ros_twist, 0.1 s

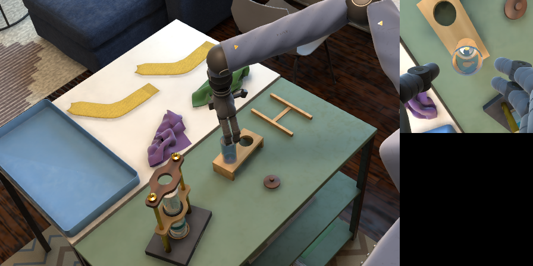R 845 -49 204, 0 0 -100, -95 31 0, 76, tips 0 -50 176, 15 48 178, -15 48 178. Camera -234 614 1576, 60 -31 -73, -56 -82 -11

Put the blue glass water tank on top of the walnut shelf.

twist: {linear: {x: 0.003, y: 0.000, z: -0.004}, angular: {x: 0.00, y: 0.00, z: 0.00}}
gripper: {position: 0.076}
thumb: {thumb_x: 0.000, thumb_y: 0.000, thumb_z: 0.000}
index: {index_x: 0.000, index_y: 0.000, index_z: 0.000}
middle: {middle_x: 0.000, middle_y: 0.000, middle_z: 0.000}
